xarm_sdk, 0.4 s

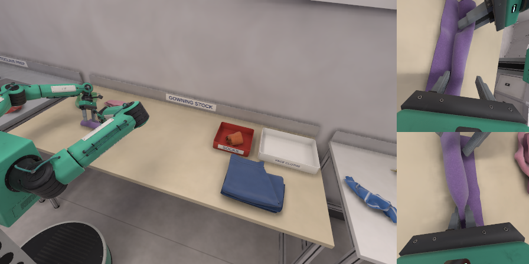R 653 -39 19, 34 35 -87, 93 -3 35, 11. L 661 101 53, -55 -34 -76, -82 3 58, 64. Base. Camera -237 -860 901, 76 18 -62, 29 -96 7
right.set_servo_cartesian([652.8, -39.4, 19.3, 157.9, -19.8, 95.9])
right.set_gripper_position(89)
left.set_servo_cartesian([660.9, 100.6, 53.0, 142.8, -17.1, -79.5])
left.set_gripper_position(496)
base.move(0.0, 0.0, 0.0)

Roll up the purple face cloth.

right.set_servo_cartesian([653.2, -39.4, 18.2, 157.8, -19.7, 96.0])
right.set_gripper_position(65)
left.set_servo_cartesian([666.9, 99.7, 63.1, 156.6, -19.2, -84.0])
base.move(0.0, 0.1, 0.0)
